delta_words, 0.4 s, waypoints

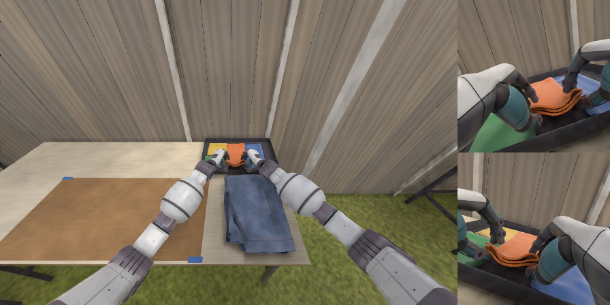R 98 699 689, -39 83 39, 0 -42 91, 26, tips 21 35 153, 30 81 155, 6 81 154. L -13 697 688, 39 84 39, 0 42 -91, 27, tips 21 -34 153, 30 -81 154, 6 -81 154. Base. Head 0 42. Camera 1549, 0 67 74, 100 0 0

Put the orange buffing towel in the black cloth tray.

R right 13 up 2 near 4 open 1t500500500i500500500m500500500 L left 14 up 1 near 3 tipaway 0t500500500i500501500m500500500 B499501500 E500500
